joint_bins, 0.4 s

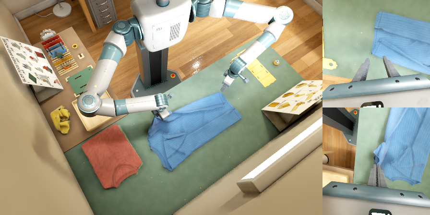R joints 94 47 -106 125 89 -79 -23, 463 -218 187, -10 -1 -100, 98 19 -10, 3. L joints 96 54 -113 128 -100 73 -77, 465 270 162, 0 0 -100, 47 -88 0, 51. Torso joints 796. Base. Camera 859 -393 1452, -32 16 -94, 42 91 1

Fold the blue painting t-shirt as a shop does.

128 128 128 129 128 127 130 5 128 128 128 128 128 128 128 102 128 128 128 128
